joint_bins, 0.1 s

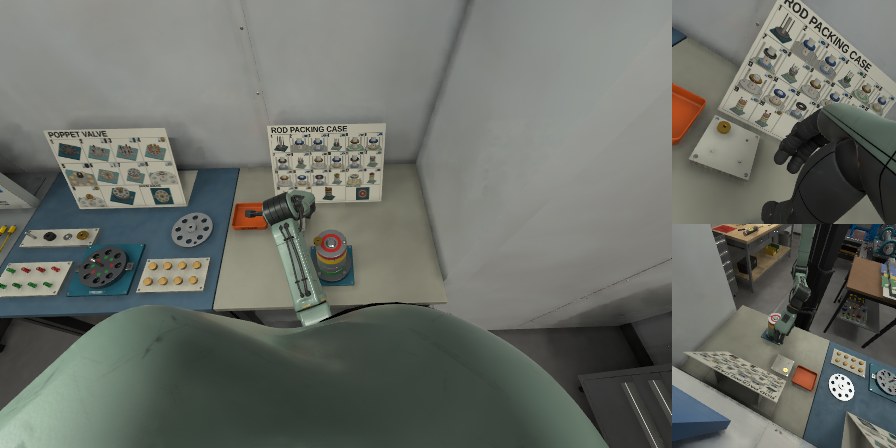R joints -55 11 99 -20 -80 31, 441 426 153, -1 -2 -100, 93 38 -1, 45, tips 19 24 148, 31 88 150, 8 88 150, -13 48 79. Torso joints 830. Base. Head 34 58. Camera 87 39 945, 44 30 -85, 56 -83 0

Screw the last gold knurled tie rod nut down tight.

132 134 112 143 143 104 101 128 128 128 128 128 128 128 128 128 128 128 128 128 128 128 128 128 128
